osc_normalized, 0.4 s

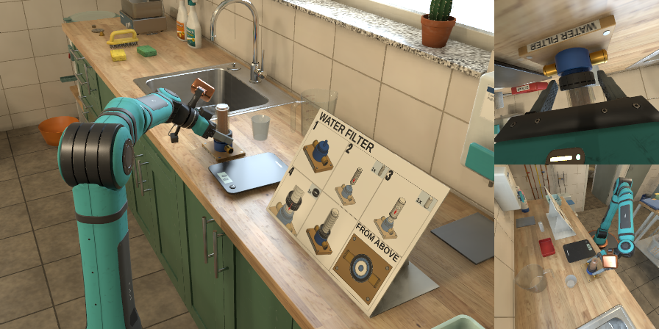R 611 469 59, 81 -14 -58, 17 99 0, 76. Base. Camera -93 -766 771, 47 73 -50, 84 -54 0

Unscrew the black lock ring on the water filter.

[-0.002, -0.003, -0.005, -0.007, 0.000, -0.440, -0.37, 0.000, 0.000, 0.000]
